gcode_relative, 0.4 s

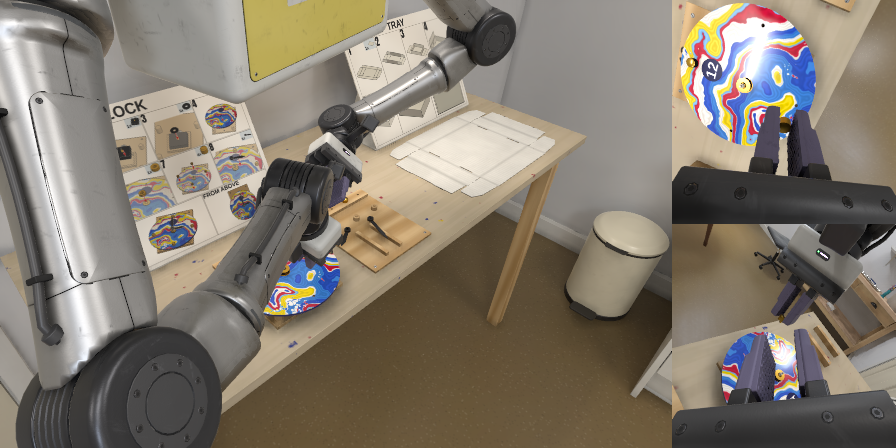R -29 -93 163, -45 88 -18, 55 43 72, 22. L -67 16 128, 17 -33 -93, -98 2 -18, 12. Base. Camera -399 448 624, 43 -65 -63, -83 -56 1

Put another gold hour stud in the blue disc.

T1 G91 G1 X-8.6 Y-50.0 Z-25.7 A-21.5 B-20.0 C9.3 S21.7
T2 G91 G1 X-6.9 Y1.0 Z-53.3 A15.4 B7.9 C1.0 S0.0
